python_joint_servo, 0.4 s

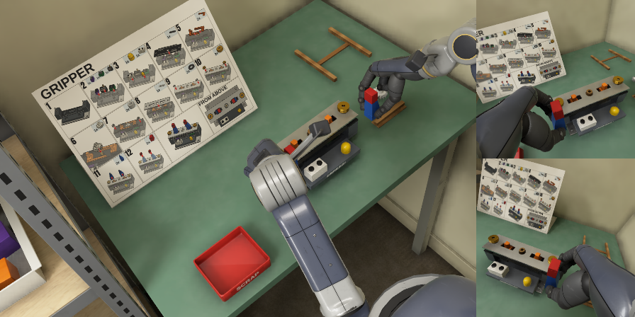R joints 35 22 -29 106 33 -84 13, 507 -172 137, 1 43 -90, 100 -1 1, 16, tips 15 32 124, 23 63 125, 6 63 125, -10 42 56, -22 42 51. L joints -16 20 6 105 11 -83 21, 510 46 136, 0 -42 -91, -100 0 -1, 16, tips 15 -31 124, 23 -62 126, 7 -62 125, -10 -43 56, -22 -42 51. Torso joints 596. Base. Camera 37 369 940, 55 -26 -79, -60 -79 -16
right.servo_j([0.610, 0.379, -0.498, 1.846, 0.570, -1.474, 0.232])
right.gripper.move(0.016)
right.move_thumb(0.015, 0.032, 0.124)
right.move_index(0.023, 0.063, 0.125)
right.move_middle(0.006, 0.063, 0.125)
right.move_ring(-0.010, 0.042, 0.056)
right.move_little(-0.022, 0.042, 0.051)
left.servo_j([-0.277, 0.357, 0.096, 1.829, 0.196, -1.450, 0.371])
left.gripper.move(0.016)
left.move_thumb(0.015, -0.031, 0.124)
left.move_index(0.023, -0.062, 0.126)
left.move_middle(0.007, -0.062, 0.125)
left.move_ring(-0.010, -0.043, 0.056)
left.move_little(-0.022, -0.042, 0.051)
torso.move(0.596)
base.move(0.000, 0.000, 0.000)

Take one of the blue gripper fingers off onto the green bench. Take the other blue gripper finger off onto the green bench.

right.servo_j([0.723, 0.171, -0.457, 1.813, 0.582, -1.376, -0.034])
right.gripper.move(0.002)
right.move_thumb(0.018, 0.058, 0.113)
right.move_index(0.021, 0.048, 0.120)
right.move_middle(0.005, 0.049, 0.119)
right.move_ring(-0.011, 0.042, 0.056)
left.servo_j([-0.233, 0.122, 0.129, 1.837, 0.284, -1.250, 0.258])
left.gripper.move(0.001)
left.move_thumb(0.018, -0.058, 0.113)
left.move_index(0.021, -0.047, 0.121)
left.move_middle(0.006, -0.049, 0.120)
left.move_ring(-0.011, -0.043, 0.056)
left.move_little(-0.022, -0.042, 0.050)
